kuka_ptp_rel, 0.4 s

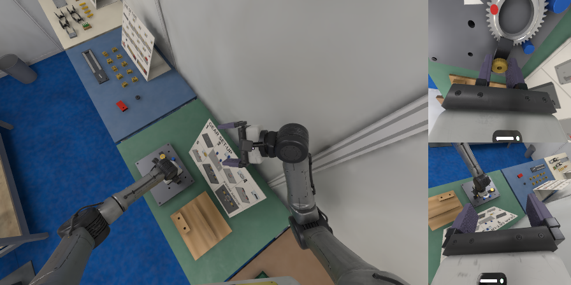R joints 11 11 -14 133 61 -88 115, 391 -53 515, 22 85 -47, 85 6 52, 94. L joints 24 27 -67 73 37 -63 -95, 399 185 71, 0 0 -100, 62 -78 0, 29. Torso joints 716. Base. Camera 216 -4 989, 36 -3 -93, -8 -100 0

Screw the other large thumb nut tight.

L: PTP_REL {A1 6.80, A2 1.58, A3 -12.48, A4 -0.18, A5 5.87, A6 4.49, A7 -41.07}
L: GRIP(0.0)
